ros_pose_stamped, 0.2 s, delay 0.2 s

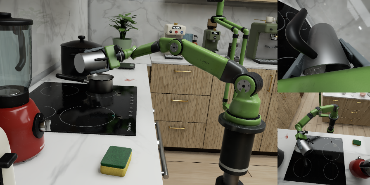R 634 -296 1070, 89 43 -18, 34 -33 88, 91. Camera 411 912 1311, -1 -95 -30, -100 0 5
pose: {position: {x: 0.6340, y: -0.2955, z: 1.0698}, orientation: {x: 0.546, y: 0.539, z: 0.607, w: 0.206}}
gripper: {position: 0.0914}

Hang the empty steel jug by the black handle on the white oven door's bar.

pose: {position: {x: 0.6224, y: -0.2969, z: 1.0660}, orientation: {x: 0.601, y: 0.624, z: 0.451, w: 0.214}}
gripper: {position: 0.0780}
